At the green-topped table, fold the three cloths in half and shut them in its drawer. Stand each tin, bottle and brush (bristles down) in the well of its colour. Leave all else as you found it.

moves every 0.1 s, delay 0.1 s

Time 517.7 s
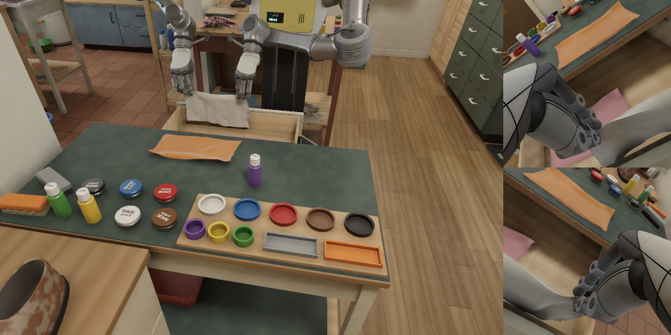C539 R443631527507600499483500402000t516537635i525553635m507553636r489551631e390525593 L491631518493600501517500598000t516463634i525450634m507449636r489449631e579581504

Rt502514496 Lt501489497
Rt502514496 Lt501489497
Rt502514496 Lt501489497
Rt502514496 Lt501489497
Rt502514496 Lt501489497
Rt502514496 Lt501489497
Rt502514496 Lt501489497
Rt502514496 Lt501489497
Rt502514496 Lt501489497
Rt502514496 Lt501489497
Rt502514496 Lt501489497
Rt502514496 Lt501489497
Rt502514496 Lt501489497
Rt502514496 Lt501489497
Rt502514496 Lt501489497
Rt502514496 Lt501489497
Rt502514496 Lt501489497
Rt502514496 Lt501489497
Rt502514496 Lt501489497
Rt502514496 Lt501489497
Rt502514496 Lt501489497
Rt502514496 Lt501489497
Rt502514496 Lt501489497
Rt502514496 Lt501489497
Rt502514496 Lt501489497
Rt502514496 Lt501489497
Rt502514496 Lt501489497
Rt502514496 Lt501489497
Rt502514496 Lt501489497
Rt502514496 Lt501489497
Rt502514496 Lt501489497
Rt502514496 Lt501489497
Rt502514496 Lt501489497
Rt502514496 Lt501489497
Rt502514496 Lt501489497
Rt502514496 Lt501489497
Rt502514496 Lt501489497
Rt502514496 Lt501489497
Rt502514496 Lt501489497
Rt502514496 Lt501489497
Rt502514496 Lt501489497
Rt502514496 Lt501489497
Rt502514496 Lt501489497
Rt502514496 Lt501489497
Rt502514496 Lt501489497
Rt502514496 Lt501489497
Rt502514496 Lt501489497
Rt502514496 Lt501489497
Rt502514496 Lt501489497
Rt502514496 Lt501489497
Rt502514496 Lt501489497
Rt502514496 Lt501489497
Rt502514496 Lt501489497
Rt502514496 Lt501489497
Rt502514496 Lt501489497
Rt502514496 Lt501489497
Rt502514496 Lt501489497
R502498500t502514496 L502499500t501489497
R505494497t502514496 L506495497t501489497
R509490492t502514496 L510490492t501489497
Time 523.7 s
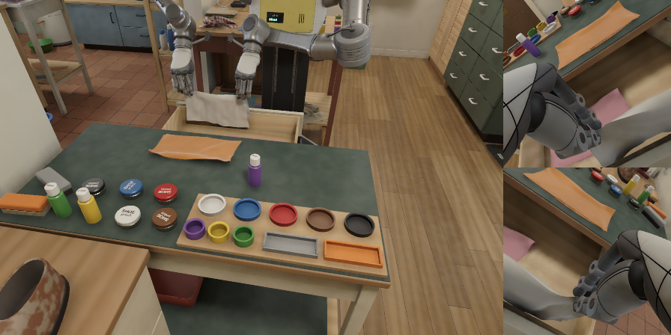C539 R443631527507600499483500402000t516537635i525552635m507553636r489551631e390525593 L492631518493600501517500598000t516463634i525450634m507449636r489449631e580581504

R515484486t502514496 L515484486t501489497
R520480482500500499500t502514496 L520481482500499501500t501489497
R524478479t502514496 L524479479t501489497e531483493
R526478477499500499500t502514496 L526478476500500501500t501489497
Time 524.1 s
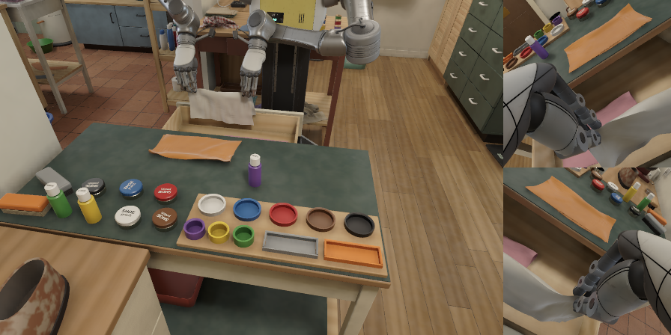C539 R449625521507600499483500402000t516537635i525552635m507553636r489551631e392522587 L497625513492600501517500599000t516463634i525450634m507449636r489449631e587578502

R528479475t502514496 L528478475t501489497
R530481475t502514496e519488465 L529481476t501489497
R531482476t502514496e522487465 L531482476t501489497
R532482477t502514496 L532482476t501489497
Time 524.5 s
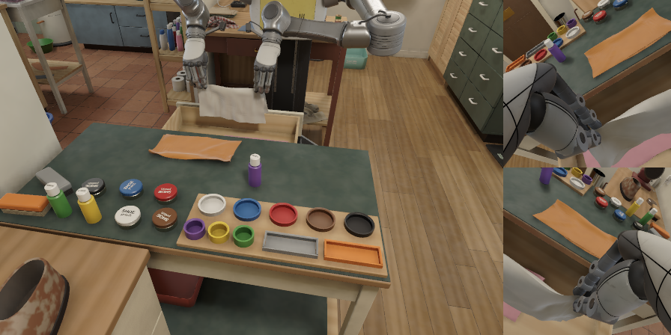C539 R460617511508600498483500402000t516537635i525552635m507553636r489551631e398518574 L508617502491600501517501599000t516463634i525450634m507449636r489449631e602570500

R532483476t502514496 L532483476t501489497
R533484476t502514496 L533485476t501489497e539485507
R532486476t502514496 L533486476t501489497e537483508
R532488475t502514496 L532487475500500500500t501489497
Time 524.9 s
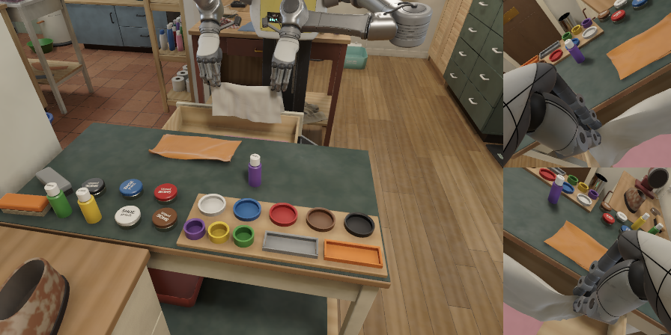C539 R473610500508600498483500402000t516537635i525552635m507553636r489551631e408513561 L522610492491600501517500599000t516463634i525450634m507449636r489449631e619564502

R530491473t502514496 L530490474t501489497
R528491471t502514496 L528492472t501489497
R527494470t502514496e528499473 L528494470t501489497
R528495469t502514496 L528495468t501489497
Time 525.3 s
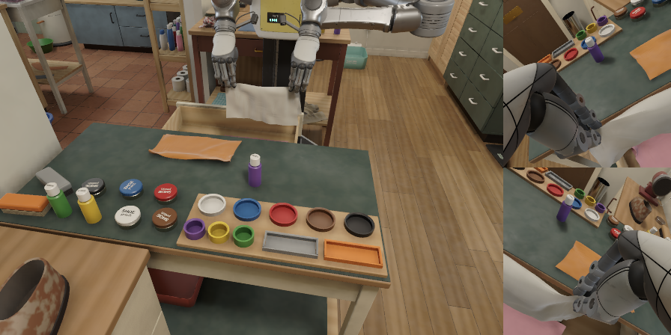C539 R486606488508600499483500402000t516537635i525552635m507553636r489551631e419512549 L535606480492600501517500599000t516463634i525450634m507449636r489449631e633559506

R528496467t502514496 L528496466t501489497
R526496465t502514496 L527496465t501489497
R523497463t502514496 L524496463t501489497
R519497463t502514496 L520497462t501489497e506495503
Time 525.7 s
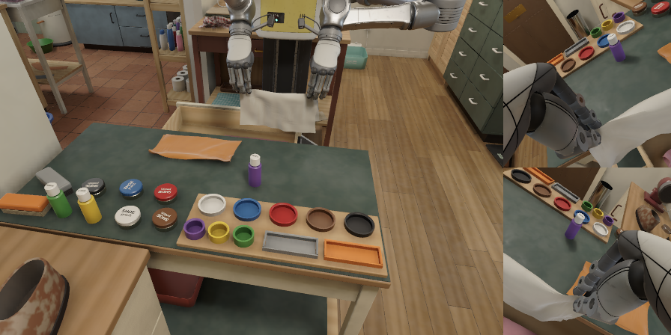C539 R498604474508600499483500402000t516537635i525552635m507553636r489551631e432512539 L546604465491600502517500599000t516463634i525450634m507449636r489449631e643557511

R513498463t502514496 L514497463t501489497
R508498463t502514496 L508497463t501489497
R503499462t502514496 L503498463t501489497
R500499461t502514496 L500499462t501489497
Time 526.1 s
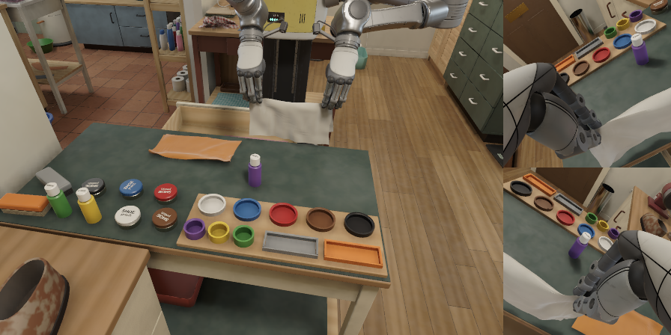C539 R505604458508600499483501402000t516537635i525552635m507553636r489551631e441517531 L553604449492600502517500598000t516463634i525450634m507449636r489449631e644555512

R497500461499500500500t502514496 L498500461t501489497
R496500460t502514496 L497500460499500499500t501489497e476501489
R496500462t502514496 L496499463t501489497e473499487
R495500466499500501500t502514496 L495499466t501489497e473501488
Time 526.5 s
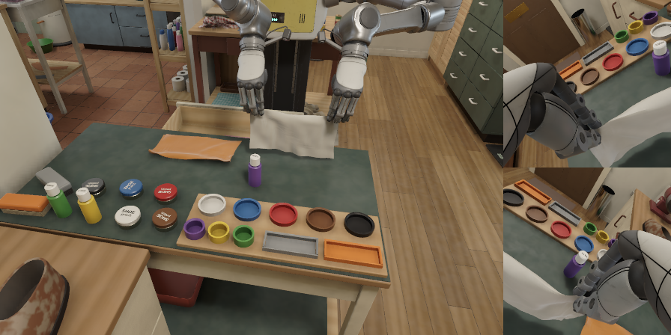C539 R505604440508600500483501401000t516537635i525552635m507553636r489551631e447525526 L554604432492600502517499598000t516463634i525450634m507449636r489449631e636556508

R494501474t502514496e517519490 L495500474t501489497e477504491
R496499481t502514496 L496498481498499499500t501489497
R497499491t502514496 L497498491t501489497
Rt502514496 L498499499499500500500t501489497
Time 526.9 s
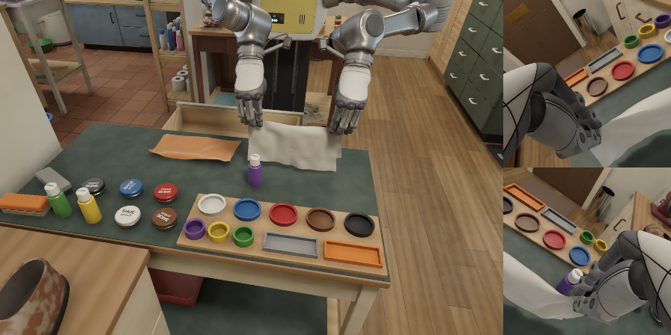C539 R504604428507600500483501401000t516537635i525552635m507553636r489551631e453531522 L552604419493600502517499599000t516463634i525450634m507449636r489449631e628555504

Rt502514496 Lt501489497
Rt502514496 L500499502t501489497
R500499501t502514496 Lt501489497
Rt502514496 Lt501489497
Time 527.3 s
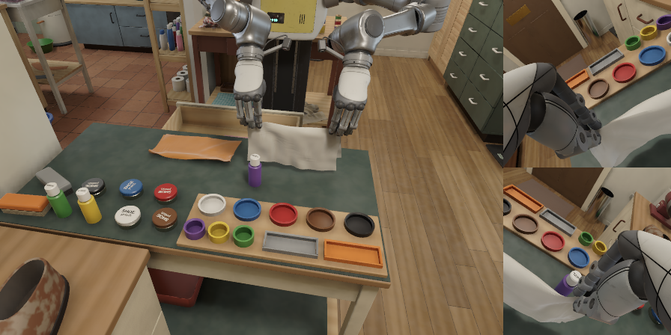C539 R503604427507600499483500401000t516537635i525552635m507553636r489551631e454532522 L552604419493600501517500599000t516463634i525450634m507449636r489449631e627556504

Rt502514496 L499499501t501489497
Rt502514496 L498499502t501489497
Rt502514496 Lt501489497
Rt502514496 Lt501489497
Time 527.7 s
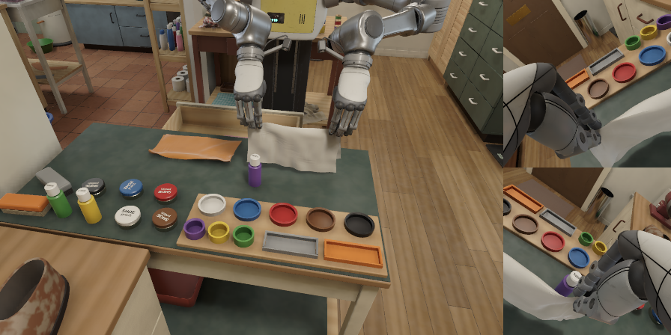C539 R503604427507600499483500401000t516537635i525552635m507553636r489551631e454532522 L552604419493600501517500599000t516463634i525450634m507449636r489449631e627556504

Rt502514496 Lt501489497
Rt502514496 Lt501489497
Rt502514496 Lt501489497
Rt502514496 Lt501489497
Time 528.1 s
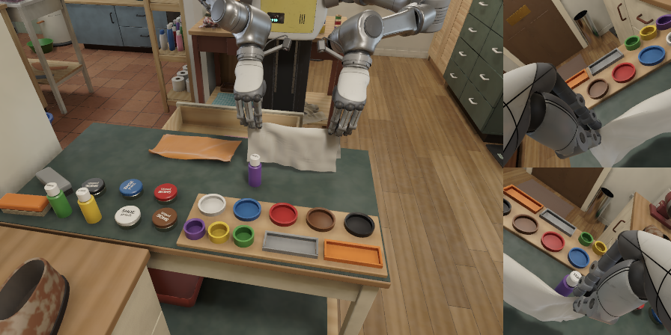C539 R503604427507600499483500401000t516537635i525552635m507553636r489551631e454532522 L552604419493600501517500599000t516463634i525450634m507449636r489449631e627556504

Rt502514496 Lt501489497
Rt502514496 Lt501489497
R500500505t502514496 L500500505t501489497
R501502509t502514496 L501502509t501489497
R501504514t502514496 L502505514t501489497
R502507518t502514496 L502507518t501489497
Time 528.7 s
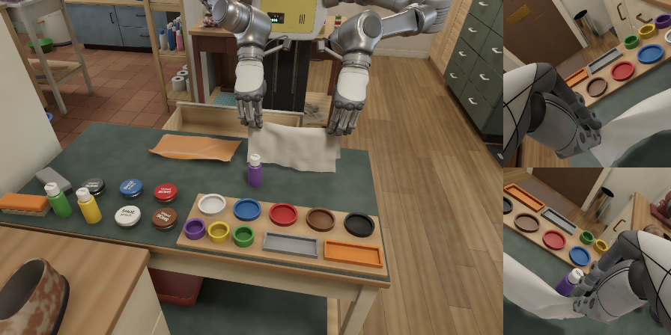C539 R504605429507600499483500401000t516537635i525552635m507553636r489551631e453531522 L552605421493600501517500599000t516463634i525450634m507449636r489449631e628556504

R503510521t502514496 L502510521t501489497
R503512522t502514496 L503511521t501489497
R502513521t502514496 L503514521t501489497
R502515520501500501500t502514496 L503515520500500499500t501489497
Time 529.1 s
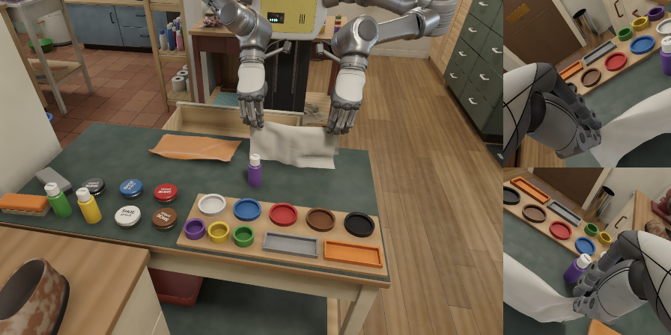C539 R505610437507600498483500401000t516537635i525552635m507553636r489551631e450529524 L553610429493600500517501599000t516463634i525450634m507449636r489449631e634559507

R503516519t502514496 L502517519t501489497e507507504
R503518518500500501500t502514496 L501518518500500499500t501489497
R503519518500500501500t502514496 L502519518t501489497
R503519518t502514496 L503520517501500499500t501489497
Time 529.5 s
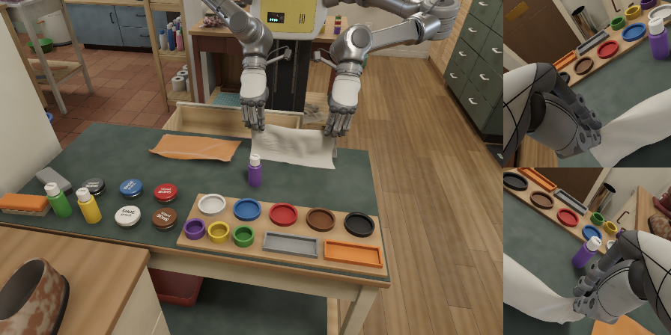C539 R506618445506600498483499402000t516537635i525552635m507553636r489551631e449528524 L554618437494600500517501599000t516463634i525450634m507449636r489449631e638562509

R502519516t502514496 L502519516t501489497
R502520516t502514496 L502520516t501489497
R502520516t502514496 L502520515t501489497
R502520515t502514496 L502520515t501489497
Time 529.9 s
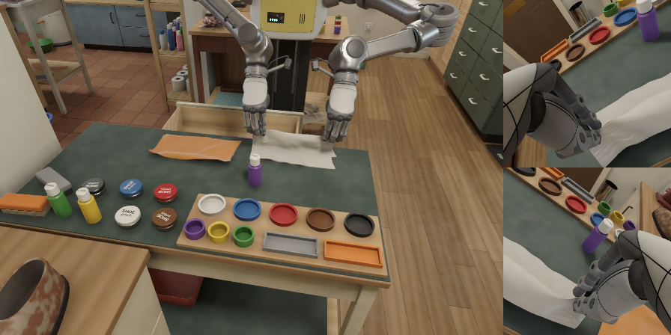C539 R507626451505600499483500401000t516537635i525552635m507553636r489551631e449530523 L555626443495600501517500599000t516463634i525450634m507449636r489449631e641567511

R501519513t502514496 L501519514t501489497
R501517512t502514496 L501517512t501489497
R500514510t502514496 L500514509t501489497
R500510508t502514496 L500510507t501489497e500505501
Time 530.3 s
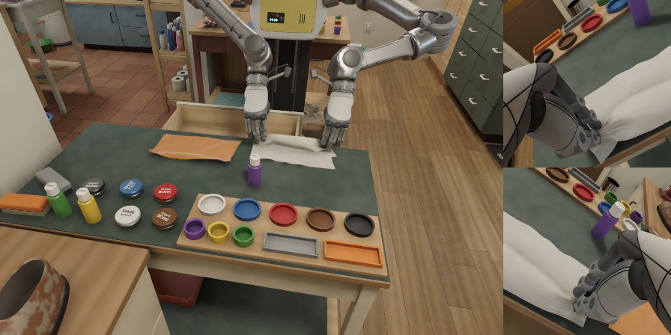C539 R508634456505600499483500401000t516537635i525552635m507553636r489551631e450533522 L556634448495600501517500599000t516463634i525450634m507449636r489449631e643573513

R500505505t502514496 L500505505t501489497
Rt502514496 Lt501489496
Rt502514496 Lt501489496
Rt502514496 Lt501489496
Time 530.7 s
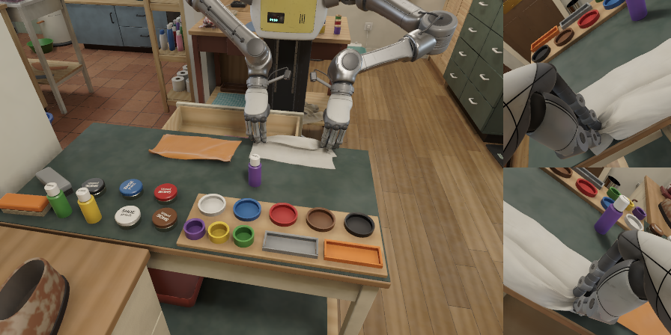C539 R508636458505600499483500401000t516537635i525552635m507553636r489551631e450535522 L556637449495600501517500599000t516464634i524450634m507450635r489449631e643574514

Rt502514496 Lt501488497
Rt502514496 Lt501488497
R499499501t502514496 Lt501488497
R498499501t502514496 Lt501489497
Rt502514496 Lt501489497
Rt502514496 Lt501489497
Rt502514496 Lt501489497
Rt502514496 Lt501489497
R500497501t502514496 L500497500t501489497
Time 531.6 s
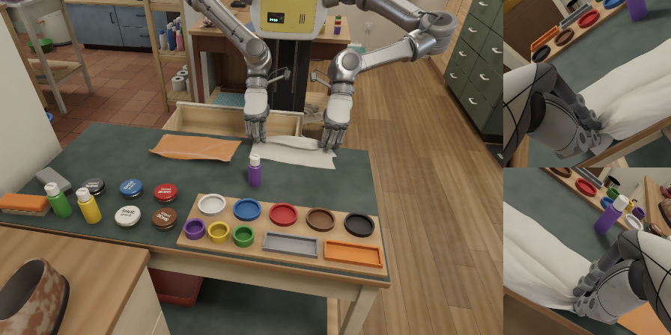C539 R508636458505600499483500401000t516537635i525552635m507553636r489551631e450535522 L556636449495600501517500599000t516464634i525450634m507450635r489449631e643574514

R500492499t502514496 L500493499t501489497
R501486497t502514496 L501487496t501489497
R502481494t502514496 L502481494t501489496
R503477491t502514496 L503476491t501489496
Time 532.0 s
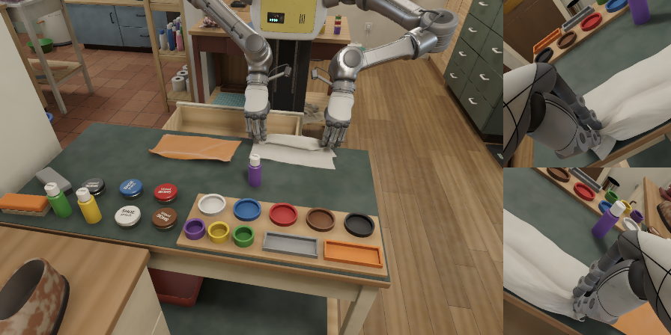C539 R508633456505600499483500401000t516537635i525552635m507553636r489551631e450533523 L557633448495600501517500599000t516464634i525450634m507449635r489449631e644573513

R504474489t502514496 L504473488t501489497
R504473487t502514496 L505472486t501488497
R505473485t502514496e508492499 L505472485499500500500t501488497e498482496
R506472482499500500500t502514496 L506472483t501489497
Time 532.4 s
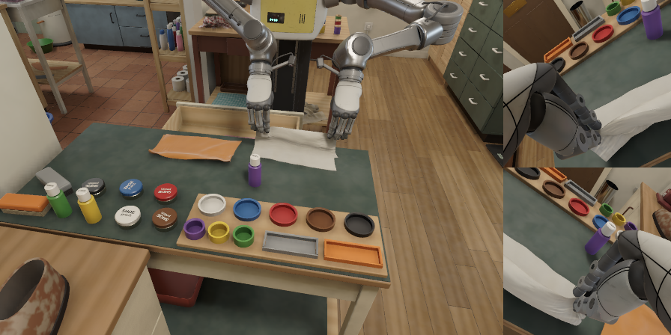C539 R510622451505600499483500402000t516537635i525552635m507553636r489551631e451529523 L559622442495600501517500599000t516464634i525450634m507449635r489449631e644566512

R508472481498500499500t502514496 L508472481498500501500t501489496
R508475480498500499500t502514496 L509474480t501489496
R508478478497500499500t502514496 L508478478498500501500t501489497
R507483477t502514496 L507482477498500501500t501489497
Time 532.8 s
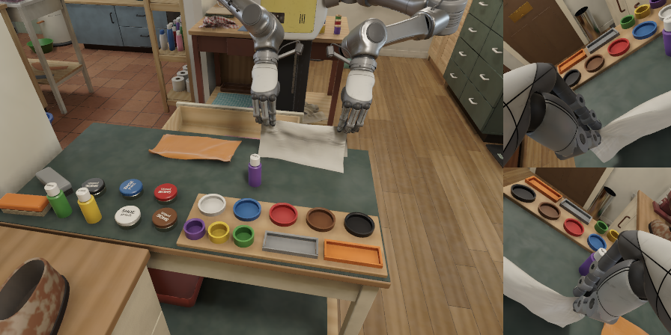C539 R514611442506600497483498402000t516537635i525552635m507553636r489551631e454526523 L562612434493600499517502599000t516464634i524450634m507450635r489449631e644560512

R505488477498500500500t502514496 L506487476498500501500t501488497
R504491476497500500500t502514496 L504491475498500501500t501489497
R503493474t502514496 L503492474497500500500t501489497
R503494473497500500500t502514496 L502493473t501489497e483498492
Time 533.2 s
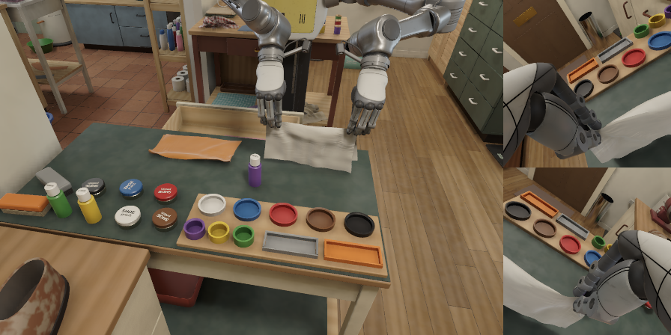C539 R516607431506600495483496402000t516537635i525552635m507553636r489551631e460529521 L565607422492600497517504598000t516464634i525450634m507449635r489449631e641558510

R502495472t502514496 L502494472497500500500t501489497e481497490
R501496471497500500500t502514496 L502496472t501489497
R501497473497500500500t502514496 L502496473497500500500t501489496
R500497477t502514496 L500497477t501489496
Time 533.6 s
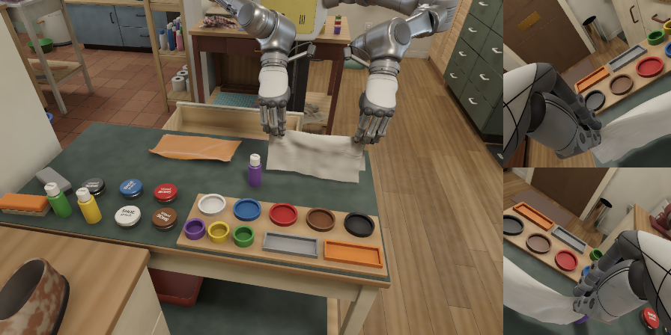C539 R517605418506600492483493402000t516537635i525552635m507553636r489551631e468536518 L566605410492600495517507598000t516463634i525450634m507449635r489449631e634556507

R500498483498500500500t502514496 L499498483t501489497
R499500491t502514496 L499498491t501489497
R500501502t502514496 L500499501t501488497
R501501511t502514496 L501502510t501489497
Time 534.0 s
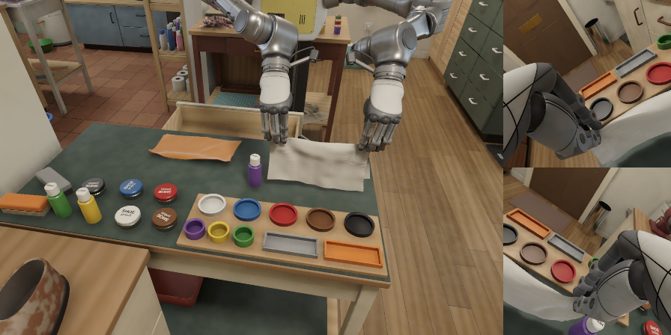C539 R518605411505599491483492402000t516537635i525552635m507553636r489551631e475542516 L566605403492599493517508598000t516464634i525450634m507449635r489449631e628557504

R501502517500500500500t502514496 L502504516500499500500t501489497
R501505520t502514496 L503505520501499500500t501489497
R502508522501500499500t502514496 L502507522501500500500t501489497
R503509523502500500500t502514496 L502509523502501500500t501489497
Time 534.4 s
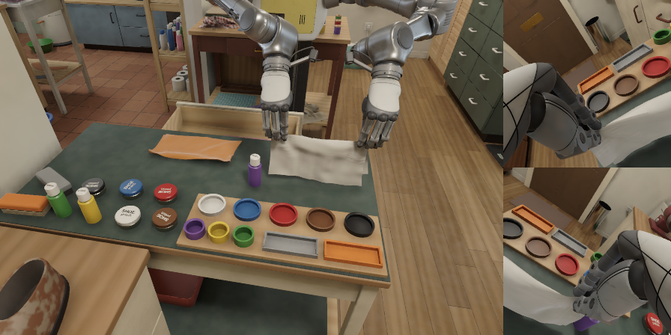C539 R519607418505599491483492402000t516537635i525552635m507553636r489551631e471539517 L567607410492599493517508598000t516464634i525450634m507449635r489449631e633558506

R503508523502500500500t502514496 L502509522t501489496
R503509523502500500500t502514496 L503510522502500500500t501489496
R502511522502500500500t502514496 L503511522502500499500t501489497e509503505
R502513521502500501500t502514496 L502513521t501489497e508503505
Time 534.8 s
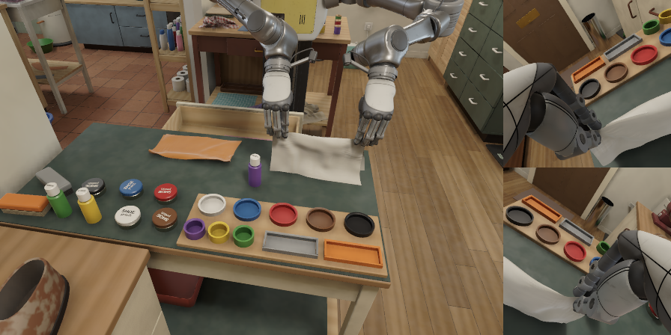C539 R520612427506600493483494402000t516537635i525552635m507553636r489551631e466535518 L569612419492600495517506598000t516464634i524450634m507450635r489449631e640560510

R503514521502500501500t502514496 L502514520501500498500t501488497
R503516521502500501500t502514496 L502515520t501489497
R502516520t502514496 L503516520502500499500t501489497
R502515519501500500500t502514496 L502515519t501489497
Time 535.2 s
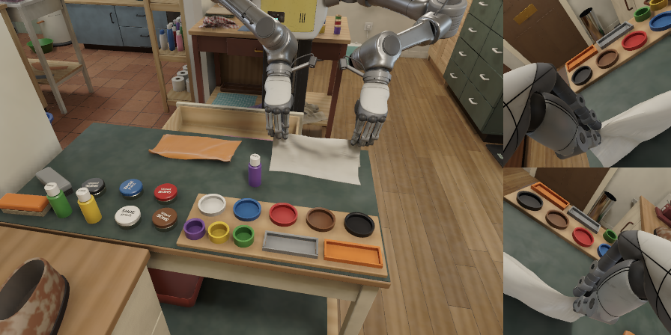C539 R521618435504600495483496402000t516537635i525552635m507553636r489551631e465533519 L570618427494600496517504598000t516464634i525450634m507449635r489449631e645562512

R502515519501500500500t502514496 L502516519t501489497
R502515519502500500500t502514496 L502516519501500500500t501489497
R502516518t502514496 L502516519t501489497
R502516518t502514496 L502516517501500500500t501489496
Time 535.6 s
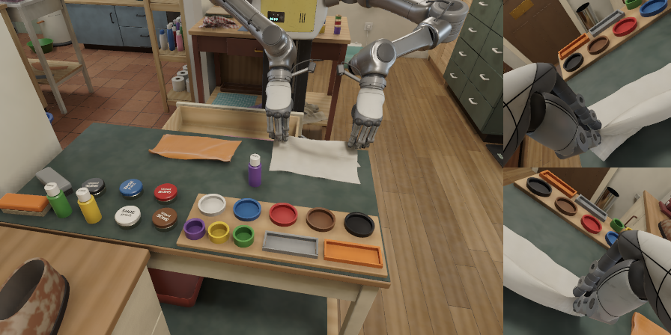C539 R523625443505600497483498401000t516537635i525552635m507553636r489551631e464533519 L571625435494600498517503599000t516463634i525450634m507449635r489449631e649566515

R502517518501500500500t502514496 L501517517502500500500t501489496
R501516517502500500500t502514496 L501516517t501489497
R501515515t502514496 L501514515t501489497e503507503
R502512513t502514496 L502513513501500499500t501488497e502505502
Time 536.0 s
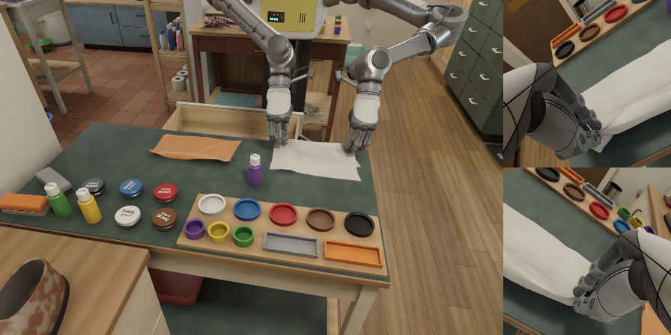C539 R523633450505600498483499401000t516537635i525552635m507553636r489551631e464535518 L572633441494600500517501599000t516464634i524450634m507450635r489449631e652570518

R501509510t502514496 L501509510t501489497e501503501
R500506507t502514496e504503499 L500505506t501489497e500504501
Rt502514496 L500502503t501489497e499503500
Rt502515495 Lt501489497
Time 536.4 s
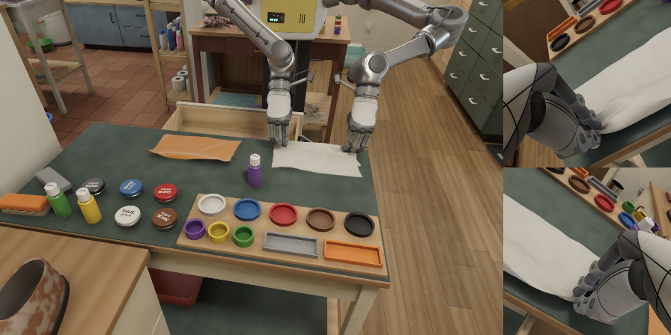C539 R524636453505600499483499401000t516537635i525552635m507552636r489551631e465536518 L573636445495600501517500599000t516464634i525450634m507449635r489449631e653571519

Rt502515495 Lt501489497
Rt502515495 L499500501t501489497
Rt502515495 Lt501489497
Rt502515495 Lt501489497
Rt502515496 L499499500t501491497i499501499m500499499r499497500
Rt502515496 Lt501493499i501493502m500495500r499494500
Rt502515496 L498497500t500498500i500489501m500489500r500490500
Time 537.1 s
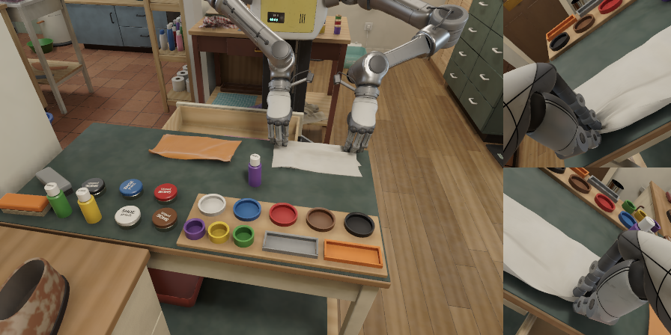C539 R524636453505600499483500401000t516537635i525552635m507552635r489551631e465536518 L573636445495600501517500599000t516463634i525449635m507449635r489448631e653571519

Rt502515495 L499495500t500497501i500490501m500492500r500493500
Rt502515495 L499492500t499503501i500490500m500491500r500492500
Rt502515495 L499491500t500501500i500497500m500497500r500497500
Rt502515495 L499492500t499504500i500497500m500496501r500495500
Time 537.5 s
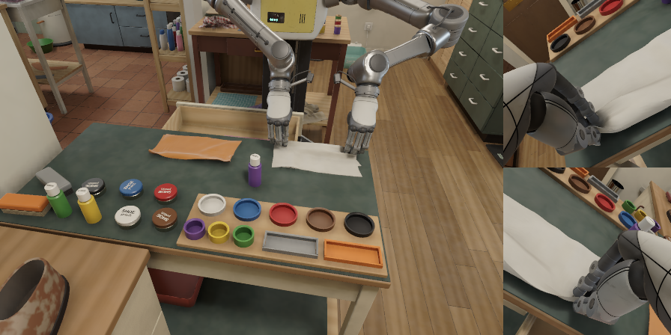C539 R524637453505600499483500401000t516537635i525552635m507552636r489551631e465536518 L573635444495600501517500599006t517460635i525437636m507438635r488439631e653570519

Rt502515495 L499493500t500501500i500501500m500500501r500499500
Rt502515496 L499494499t499504500i500497500m500496500r500496500
Rt502515496 Lt499507500i500494500m500494500r500494500
Rt502515496 Lt499508500i500493500m500493500r500493500
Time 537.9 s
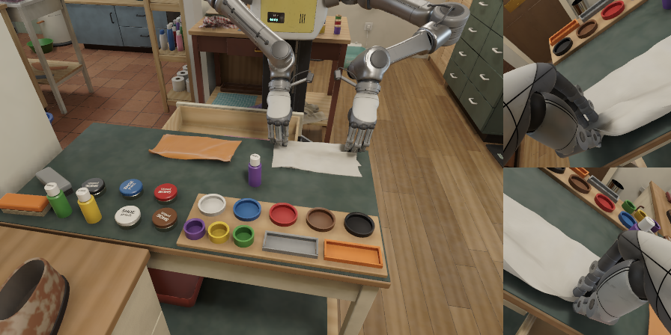C539 R524636453504600499483499401000t516537635i525552635m507552635r489551631e465536518 L572632443495600501517500599012t516463635i525435636m507435636r488435631e653569519

Rt502515495 Li500495500m500495500r500495500
Rt502515495
Rt502515495
Rt502515495
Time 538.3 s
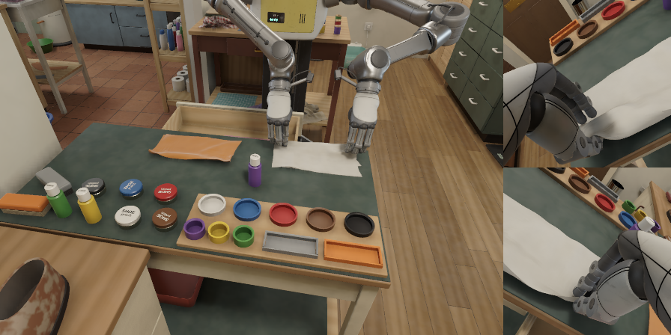C539 R524637453504600499483500401000t516537635i525552635m507552636r489551631e465536518 L572632443495600501517500599027t515471635i525428636m507428635r488427631e653569519

Rt502515495 L499498502t501497500i500503500m500503500r500502500
Rt502515496 L500498504t501495499i500503499m500501499r500505500
Rt502515496 L501499507t501491498i500505499m500502499r500507500
Rt502515495 L501501508t500497500i500503500m500503500r500502500
Rt502515495 L500502507t500498501i500503501m500504501r500502500
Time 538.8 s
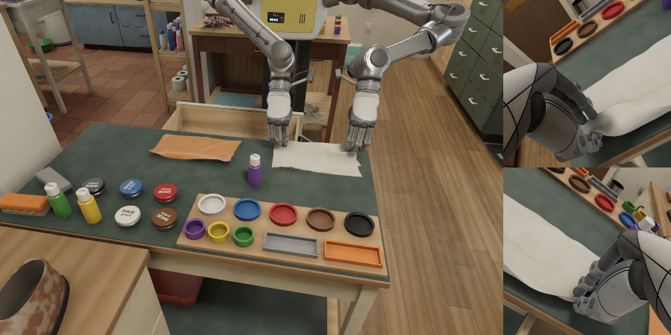C539 R524637453505600499483500401000t516537635i525552635m507552636r489551631e465536518 L573632445495600501517500599019t516466634i525432635m507430635r488432631e654569519

Rt502515495 L499505505m500504500
Rt502515496 L499507503t500497499i500503499m500501499r500504500
Rt502515496 L499507502t500500499i500500499m500501500r500501500
Rt502515495 L499506501t500501500r500499500
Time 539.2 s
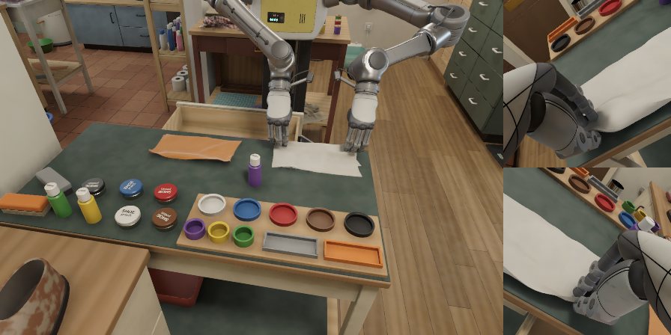C539 R524637453505600499483500401000t516537635i525552635m507552636r489551631e465536518 L573635446495600501517500599012t516463634i525436635m507434635r488435631e654570520

Rt502515495 L500504501
Rt502515495 L500502501t500498500i500501500r500502500
Rt502515495 Lt501493498i500504499m500501499r500505500
Rt502515496 Lt500501500i500500501m499500500r500499500
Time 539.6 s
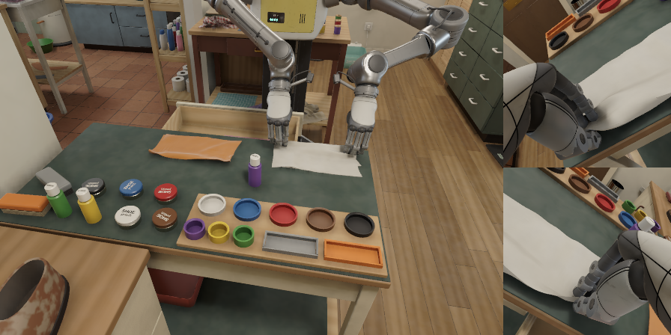C539 R524637453504600499483500401000t516537635i525552635m507552636r489551631e465536518 L573637446495600501517500599013t516463634i525435635m507434635r488435631e654572520

Rt502515496 Lt500502501m500500501
Rt502515495 Lt499504501m500499500r500497500
Rt502515495
Rt502515495
Rt502515496
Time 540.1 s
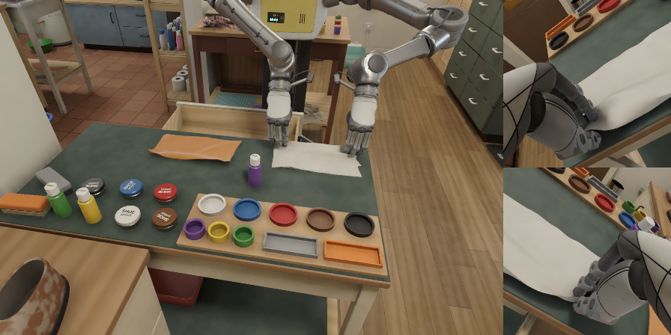C539 R524637453505600499483500401000t516537635i525552635m507552636r489551631e465536518 L573637446495600501517500599014t516465634i525434636m506434635r488434631e654572520

Rt502515496
Rt502515495 L499497501
Rt502515495 L499493501
Rt502515495 L499489500t500502500i500498499m500498500r500498500
Rt502515495 L499487499
Rt502515495 L498488498t500502500i500497500m500498501r500497500
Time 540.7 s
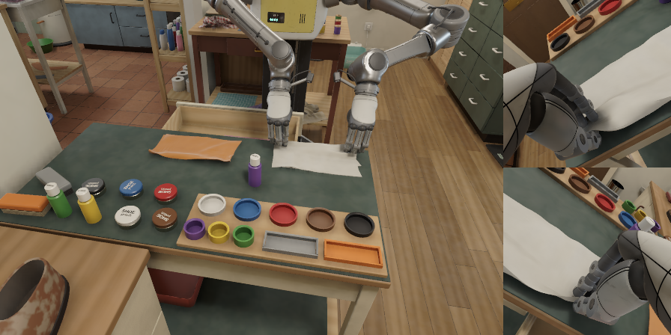C539 R524637453504600499483500401000t516537635i525552635m507552636r489551631e465536518 L573635446495600501517500599015t516465634i525434636m506434635r488434631e654571520

Rt502515496 L498491496t499505500i500495500m500495500r500495500
Rt502515496 L498496495t500503500i500497500m500497500r500497500
Rt502515496 L498499495t499505500i500495500m500495500r500495500
Rt502515495 L498502495t500502500i500498500m500498500r500498500e495499496
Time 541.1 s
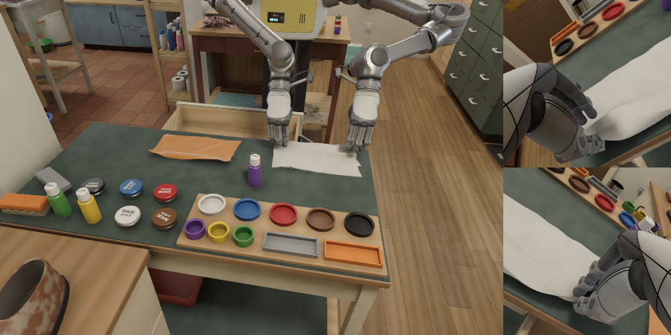C539 R524636453504600499483499401000t516537635i525552635m507552636r489551631e465536518 L572631444495600501517500599024t515469634i525429635m506429635r488429631e653569519

Rt502515495 L498506498t499504500i500495500m500496500r500496500
Rt502515495 L499508500t499507500i500493500m500494500r500494500
Rt502515495 L500509501t499507500i500493500m500493500r500493500
Rt502515495 L500507501
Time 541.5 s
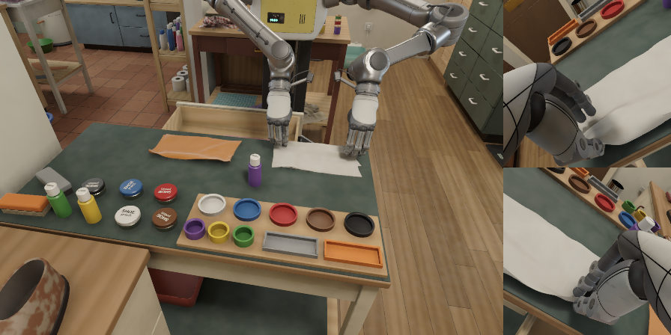C539 R524637453505600499483499401000t516537635i525552635m507552636r489551631e465536518 L572634443495600501517500599034t515474634i525424635m506424635r488424631e652570518

Rt502515496 L499505501
Rt502515496 L499502501
Rt502515496
Rt502515495
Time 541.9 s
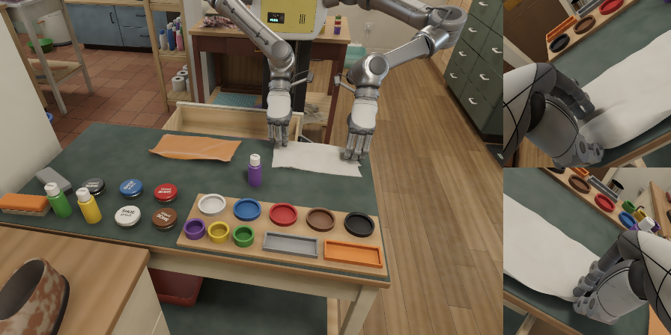C539 R524636453505600499483499401000t516537635i525552635m507552636r489551631e465536518 L572637443495600501517500599043t514479634i525420635m506420635r488419632e652571518

Rt502515495
Rt502515495
Rt502515495 L499499502t501497500i500502500m500502500r500503500
Rt502515495 L499499503t500496500i500501500m500501500r500505500
Rt502515496 L499499504t501492499i500503500m500501500r500505500
Rt502515496 L500499504t500498500i500501500m500501500r500502500
Rt502515496 L500499504t501497500i500504500m500504500r500503500
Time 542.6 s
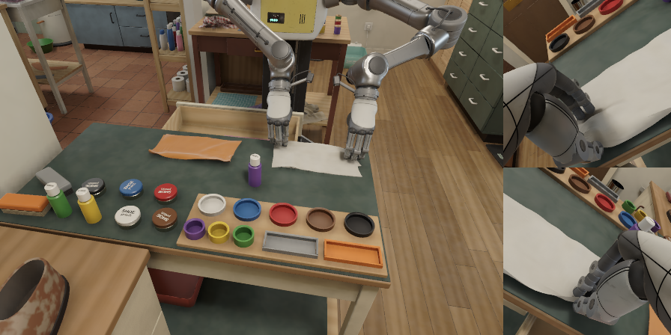C539 R524637453505600499483500401000t516537635i525552635m507552635r489551631e465536518 L572637443495600501517500599038t514475634i525421635m506421635r488423631e652571519

Rt502515495 L500499504t500498500i500504500m500504500r500505500
Rt502515495 L500499504t501497500i500507500m500506500r500505500
Rt502515495 L500499504t501497500i500504500r500506500
Rt502515495 L500499504t501495500i500505500m500506500r500505500
